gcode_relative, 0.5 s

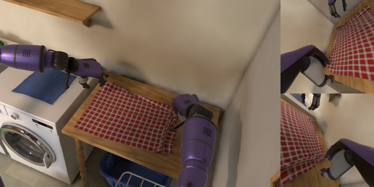R 941 -703 132, 29 -11 -95, 76 63 16, 60, tips 26 39 218, 37 125 220, 7 125 219, -22 126 213, -48 129 191. L 964 -112 127, 30 10 -95, -64 75 -13, 60, tips 26 -39 217, 37 -125 219, 7 -125 219, -22 -126 213, -48 -129 191. Camera -43 -713 1222, 68 19 -70, 36 -93 9

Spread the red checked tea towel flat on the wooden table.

T1 G91 G1 X-39.3 Y-17.7 Z8.3 A5.1 B11.2 C-15.5 S60.4
T2 G91 G1 X-41.7 Y16.3 Z8.5 A-5.0 B11.5 C15.3 S60.3
